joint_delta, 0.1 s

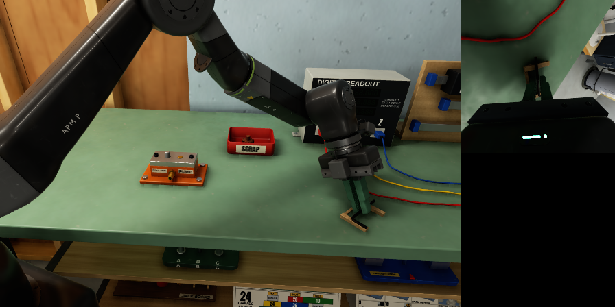R joints 38 59 61 -35 60 8, 488 -540 18, -24 -44 -87, -42 -76 50, 9. Torso joints 439. Camera -69 -455 415, 82 30 -49, 35 -94 2

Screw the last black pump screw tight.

R500501500500500500491
